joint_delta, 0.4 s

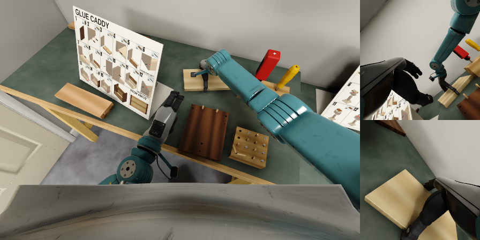R joints 54 5 -46 46 16 -50 33, 648 -113 809, 1 0 -100, 100 5 1, 96, tips 15 -21 118, 21 114 119, 3 113 121. L joints -6 20 -48 125 -71 -30 72, 383 9 963, 76 -32 -56, -52 22 -83, 62, tips 15 -8 125, 21 -85 126, 4 -85 125. Torso joints 347. Base. Head 0 62. Camera 118 0 1384, 47 0 -88, 0 -100 0

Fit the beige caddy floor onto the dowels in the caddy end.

R500506493503581524376500t501522506i500484505m501493502 L501500500500501500499501t500500500i500500500m500501500 B500500500
